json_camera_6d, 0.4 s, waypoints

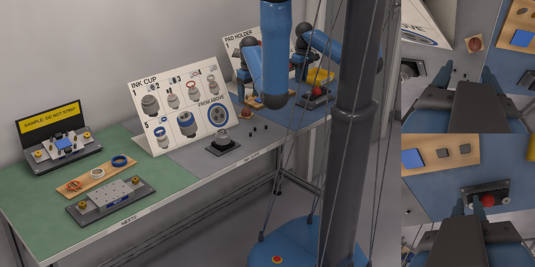R 450 -243 2091, 5 87 50, 78 -34 52, 24. L 203 -158 1968, 4 87 50, 81 -32 49, 70. Base. Camera 968, -5 -87 -50
{"right": {"position": [0.450, -0.243, 2.091], "rotation": [-0.623, -0.363, 0.693, 0.781, -0.344, 0.522], "gripper": 0.024}, "left": {"position": [0.203, -0.158, 1.968], "rotation": [-0.584, -0.384, 0.715, 0.811, -0.322, 0.489], "gripper": 0.070}, "base": [0.000, 0.000, 0.000]}

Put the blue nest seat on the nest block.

{"right": {"position": [0.450, -0.243, 2.091], "rotation": [-0.623, -0.363, 0.693, 0.781, -0.344, 0.522], "gripper": 0.024}, "left": {"position": [0.269, -0.220, 2.088], "rotation": [-0.590, -0.381, 0.712, 0.806, -0.325, 0.494], "gripper": 0.070}, "base": [0.000, 0.000, 0.000]}
